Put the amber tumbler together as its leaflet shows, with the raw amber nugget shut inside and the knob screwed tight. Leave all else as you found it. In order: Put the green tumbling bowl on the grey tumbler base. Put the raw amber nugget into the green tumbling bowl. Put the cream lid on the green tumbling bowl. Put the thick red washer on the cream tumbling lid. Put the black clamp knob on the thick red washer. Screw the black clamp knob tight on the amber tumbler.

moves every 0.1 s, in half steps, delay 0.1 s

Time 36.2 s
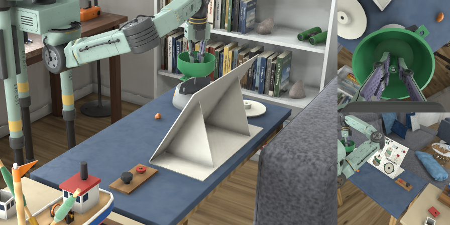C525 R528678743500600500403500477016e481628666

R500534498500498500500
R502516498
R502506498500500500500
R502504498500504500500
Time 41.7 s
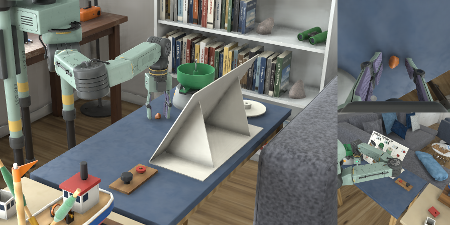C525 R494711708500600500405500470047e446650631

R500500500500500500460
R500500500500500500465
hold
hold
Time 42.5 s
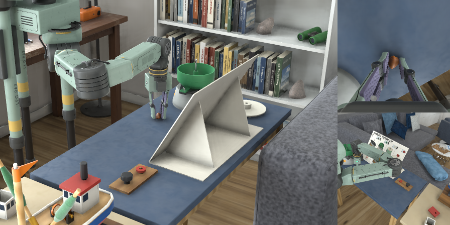C525 R493709708500600500405500470021e446648631

R498454498
R498468498
R500486500
hold
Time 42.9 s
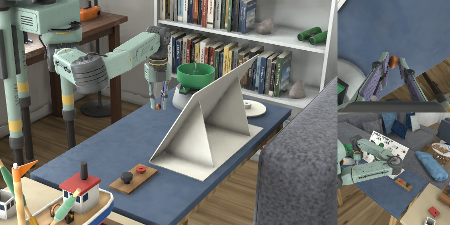C525 R493700707500600500405500470021e445645631

hold
hold
R504472504
R511440509
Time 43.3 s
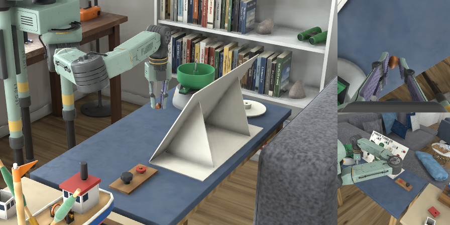C525 R493700707500600500405500470021e446644631

R522418518
R535410527500500502500
R546406534
R550408539
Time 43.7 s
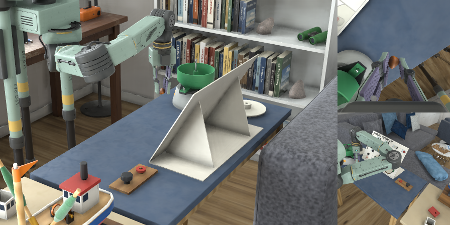C525 R499682712500600500405500470021e453634637

R557414546
R562422552
R572434557
R578450556
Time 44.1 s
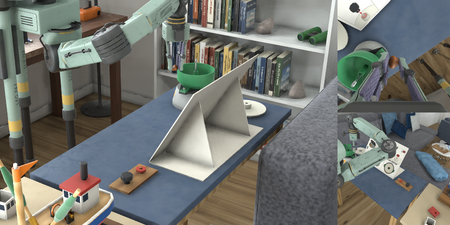C525 R511665721499600500405499470021e465624650

R580474558
R578498556
R561526544
R539550528
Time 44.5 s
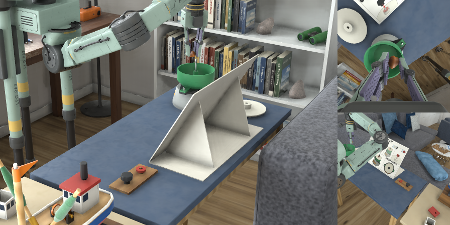C525 R527660733499600500405499470021e477622664

R519568512
R507578505
R502582500
R500582498
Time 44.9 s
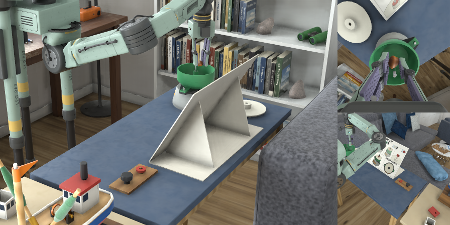C525 R531675736500600500405499470021e480629663

R500570498
R498552500
R498530500
hold
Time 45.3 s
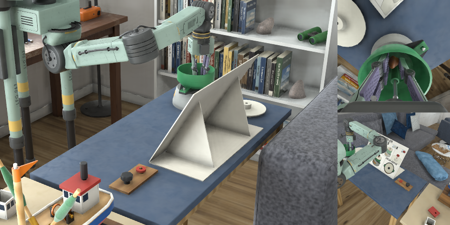C525 R531688736500600500405500470021e481635661

hold
hold
R498500500500500500514
R498500500500500500509
hold
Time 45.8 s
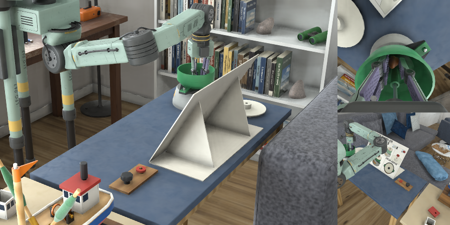C525 R531688736500600500405500470023e481635661

hold
hold
hold
R502490500
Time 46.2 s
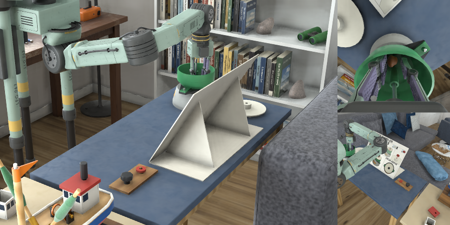C525 R531688736500600500405500470030e481635661

R502472500
R500450500
R500434502
R502426502
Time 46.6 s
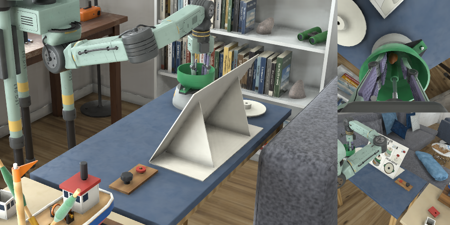C525 R531681736500600500405500470030e480630662

R502424500
R502436498
R500454498
R500474500
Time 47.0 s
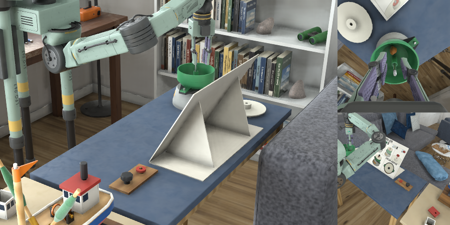C525 R531666736500600500405500470030e479624665

hold
hold
hold
hold
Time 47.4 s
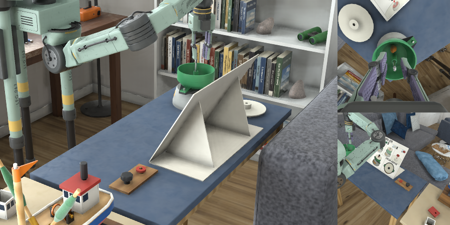C525 R531664736500600500405500470030e479624665

R532500497500498500524
R563500491500494500500
R591512489500492500500
R605524485500492498500
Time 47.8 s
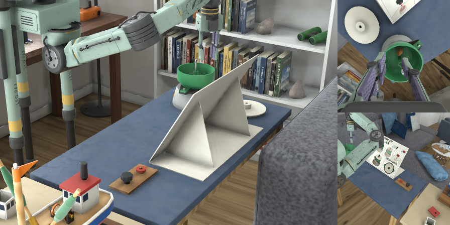C525 R542665734499600500406499467042e483626670

R607538481500490498500
R598546478500490498500
R590562481500490498500
R585576485500490498500
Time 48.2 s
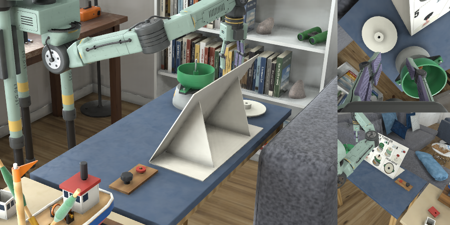C525 R563674730499600501408499460054e491633680

R573588490500490498500
R557590492500492498500
R538580494500494496500
R520564496500494496500
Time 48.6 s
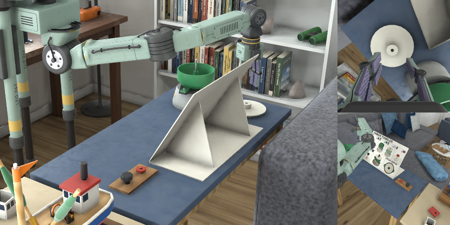C525 R576692728499600501411499455054e496643687

R508532497
R502512498
hold
R500500500
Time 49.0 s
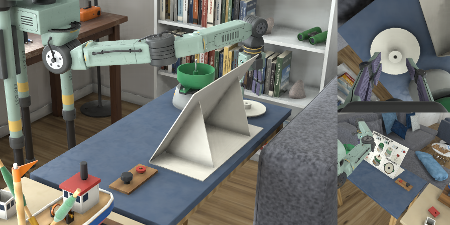C525 R576697728500600501412500453054e496645687

R500502500
R498514500
R494530501
R494544503
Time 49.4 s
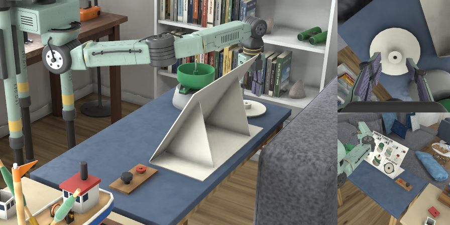C525 R576700728500600500412500453054e496646685

R496546502
R498538502
R500528500
R500516500
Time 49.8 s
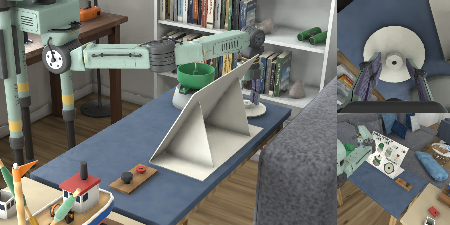C525 R575708729500600501412500453054e496650684

hold
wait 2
R500500500500500500460
R500500500500500500460
R500500500500500500460
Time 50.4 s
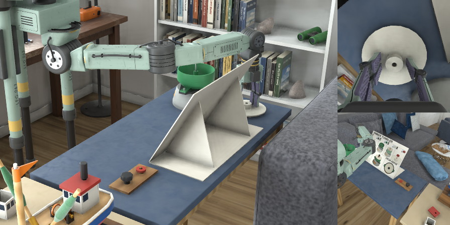C525 R575708728500600501412500453053e496650684

R500500500500500500460
R500500500500500500460
R500500500500500500465
hold
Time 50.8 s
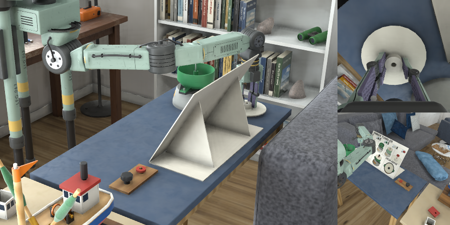C525 R575708728500600501412500453034e496650684

hold
R500488500
R500466500
R500452500
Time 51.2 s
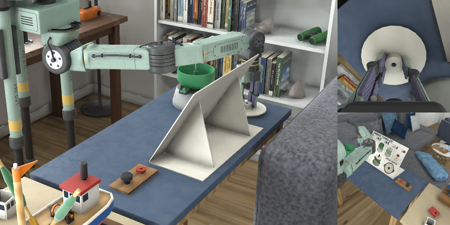C525 R575707728500600501412500453034e496649684

R500450500
R500464500
hold
hold
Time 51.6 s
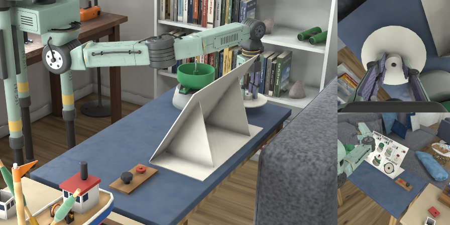C525 R575698728500600501412501453034e496645685

hold
R500500500
R498494500
R496470500498498500500
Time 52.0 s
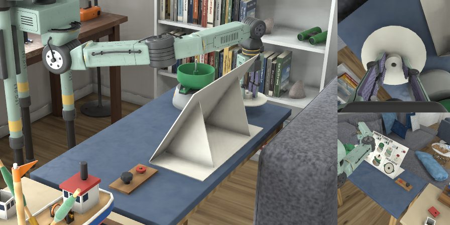C525 R575698728500600501412500453034e496645685

R492442503498496500500
R483416508500494500500
R473404509500494500500
R461402510500494500500
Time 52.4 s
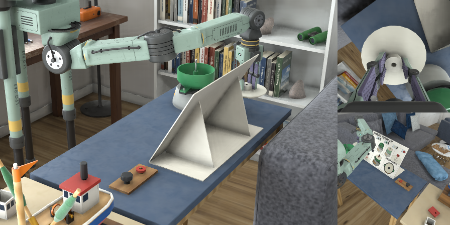C525 R573685730500600500413500451034e494637685

R451406515500494502500
R442410518500492502500
R432416521500492502500
R420426522500494502500
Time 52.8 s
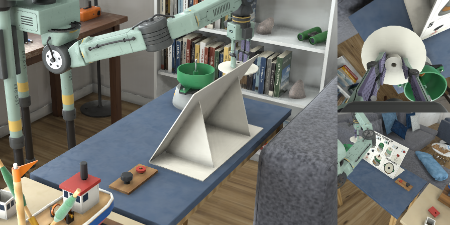C525 R562666733501600500416500446034e490627682

R412438523500494502500
R404456526500494502500
R400478528500492502500
R405508530500492502500
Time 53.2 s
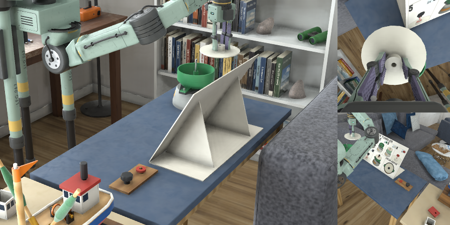C525 R543654738501600500418501442034e483621674

R418530524
R447538515502496504500
R475538507
R490528503
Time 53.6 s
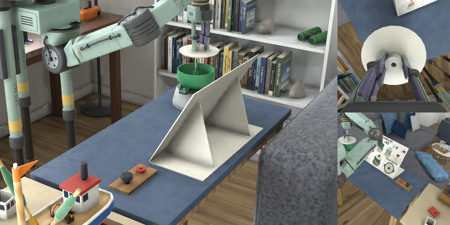C525 R529659742500600500421500439034e481623669

R498514502500500500500
hold
hold
hold
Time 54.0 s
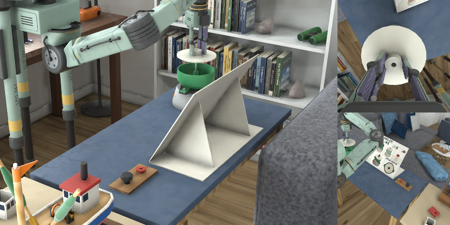C525 R528662743500600500421500439034e481624668

R500508500
R500516502
R500518502
R500512502
R500510500
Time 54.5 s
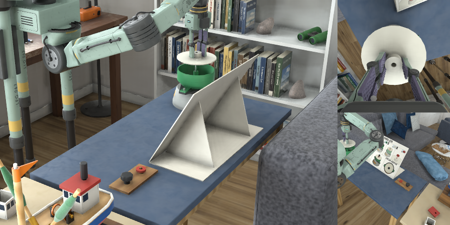C525 R528665743500600500421500439034e482625668

R500510500
R500508500
hold
hold
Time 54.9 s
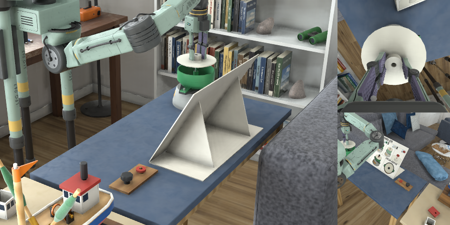C525 R528667743500600500421500439034e482626668

hold
R500510500
R500520498
R500526498
R500524500
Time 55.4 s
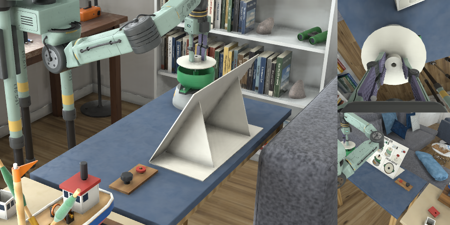C525 R528669743500600500421500439034e482627667

R500528500500500502500
R502532500
R502534500
R504522500
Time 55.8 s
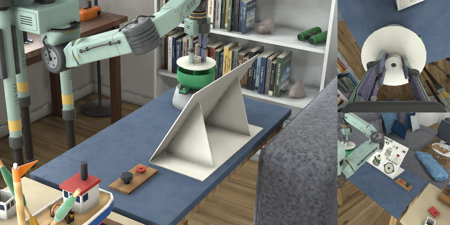C525 R528673743500600501421500439034e482629666

R500498500
R500498502
R498500500
R498500498
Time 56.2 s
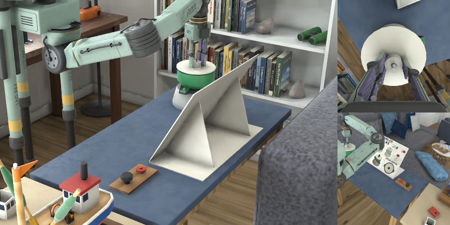C525 R528674743500600500421500439034e482629666

R500504498
R502508500
R502508500
hold
